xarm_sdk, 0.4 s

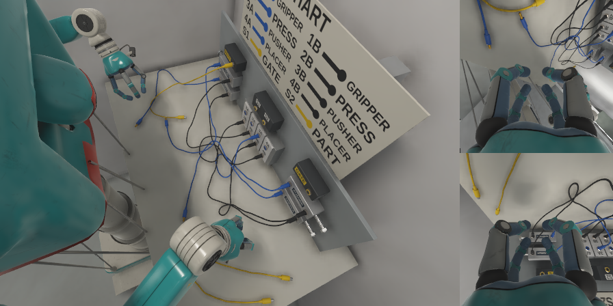R 333 -281 160, 44 1 -90, 63 71 31, 30, tips 0 -22 123, 22 0 123, 0 22 123, -22 0 123. L 218 242 173, 23 -58 -78, 97 18 16, 31, tips 0 22 123, 22 0 123, 0 -22 123, -22 0 123. Base. Camera 237 -331 764, 26 40 -88, 91 -40 9
right.set_servo_cartesian([333.3, -280.7, 160.5, 160.9, 18.0, 132.4])
right.set_gripper_position(203)
right.move_thumb(0.0, -21.5, 122.7)
right.move_index(21.6, 0.0, 122.9)
right.move_middle(0.0, 22.0, 123.4)
right.move_ring(-22.3, 0.0, 122.7)
left.set_servo_cartesian([218.5, 241.8, 173.3, 168.4, 37.2, 93.2])
left.set_gripper_position(208)
left.move_thumb(0.0, 21.9, 123.3)
left.move_index(22.1, 0.0, 122.8)
left.move_middle(0.0, -22.3, 123.0)
left.move_ring(-22.3, 0.0, 123.1)
base.move(0.0, 0.0, 0.0)

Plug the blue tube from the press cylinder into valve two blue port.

right.set_servo_cartesian([333.6, -280.4, 160.3, 160.9, 18.0, 132.4])
right.set_gripper_position(204)
right.move_thumb(0.0, -21.8, 122.5)
right.move_index(21.7, 0.0, 122.9)
right.move_middle(0.0, 22.0, 123.6)
right.move_ring(-22.3, 0.0, 122.6)
left.set_servo_cartesian([194.8, 252.0, 115.8, 173.7, 15.9, 87.4])
left.set_gripper_position(207)
left.move_thumb(0.0, 22.7, 123.4)
left.move_index(22.7, 0.0, 123.0)
left.move_middle(0.0, -22.2, 123.1)
left.move_ring(-22.4, 0.0, 123.5)
